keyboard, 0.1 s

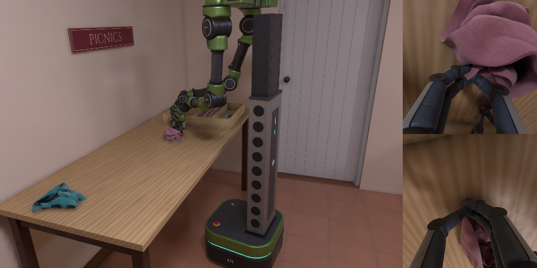R -201 700 2106, 2 100 -5, 90 -4 -43, 0, tips 0 -5 144, 12 0 145, -12 2 148. L -176 697 1975, -3 100 8, -97 -5 22, 0, tips 0 3 146, 12 -6 147, -12 0 147. Base. Camera 726, -1 34 94, 100 3 0

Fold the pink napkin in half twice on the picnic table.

R> r3 L> r2 w1
